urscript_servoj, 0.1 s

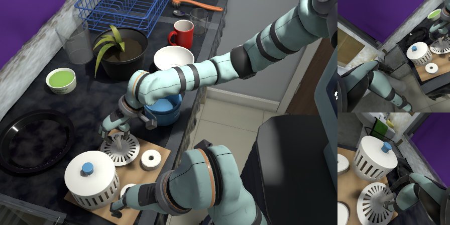R joints 24 23 -24 89 41 -74 36, 516 -172 78, 0 0 -100, 97 26 0, 30, tips 13 18 104, 18 61 105, 4 61 105. L joints 17 -6 -22 128 37 -140 71, 395 89 242, 0 0 -100, -100 0 0, 81, tips 13 10 103, 18 -89 104, 3 -89 105. Torso joints 327. Base. Camera 341 273 768, 4 -62 -78, -100 -5 0
servoj([0.4151, 0.3934, -0.4131, 1.5560, 0.7069, -1.2875, 0.6274]) # right
rq_move(160) # right
set_thumb([0.013, 0.018, 0.104]) # right
set_index([0.018, 0.061, 0.105]) # right
set_middle([0.004, 0.061, 0.105]) # right
servoj([0.3041, -0.0960, -0.3814, 2.2389, 0.6456, -2.4350, 1.2420]) # left
rq_move(0) # left
set_thumb([0.013, 0.010, 0.103]) # left
set_index([0.018, -0.089, 0.104]) # left
set_middle([0.003, -0.089, 0.105]) # left
set_torso([0.327])
set_base([0.000, 0.000, 0.0000])

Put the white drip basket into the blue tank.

servoj([0.4147, 0.3938, -0.4128, 1.5569, 0.7071, -1.2881, 0.6276]) # right
rq_move(182) # right
set_thumb([0.013, 0.022, 0.104]) # right
set_index([0.018, 0.055, 0.105]) # right
set_middle([0.004, 0.057, 0.105]) # right
